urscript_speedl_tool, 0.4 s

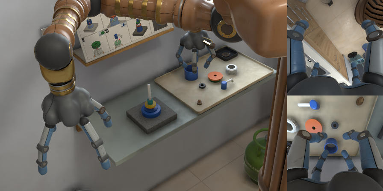R 158 996 1535, 0 100 -1, -99 0 17, 74, tips 0 -47 179, 46 0 179, 0 46 179, -47 0 179. L -233 707 747, 0 100 0, 68 0 73, 195, tips 0 110 179, 110 0 179, 0 -110 179, -110 0 179. Camera 1107, -5 60 80, 100 8 0

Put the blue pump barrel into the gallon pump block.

speedl(in_tool([-0.118, 0.051, 0.061, 0.00, 0.00, 0.00]), a=5) # right
rq_move(148) # right
set_thumb([0.000, -0.007, 0.000]) # right
set_index([0.009, 0.000, 0.000]) # right
set_middle([0.000, 0.009, 0.000]) # right
set_ring([-0.009, 0.000, 0.000]) # right
speedl(in_tool([0.002, -0.001, 0.001, 0.00, 0.00, 0.00]), a=5) # left
rq_move(0) # left
set_thumb([0.000, 0.000, 0.000]) # left
set_index([0.000, 0.000, 0.000]) # left
set_middle([0.000, 0.000, 0.000]) # left
set_ring([0.000, 0.000, 0.000]) # left
